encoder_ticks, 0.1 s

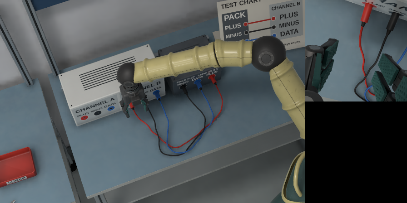R joints 131 6 46 78 -39 -70 68, 822 59 146, 1 0 -100, -39 -92 0, 64. Torso joints 505. Camera -40 609 1850, 42 -31 -85, -68 -73 -7
3535,2121,2566,2940,1599,1253,2826,64,505

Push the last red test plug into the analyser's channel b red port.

3578,2125,2589,2948,1623,1212,2836,64,504
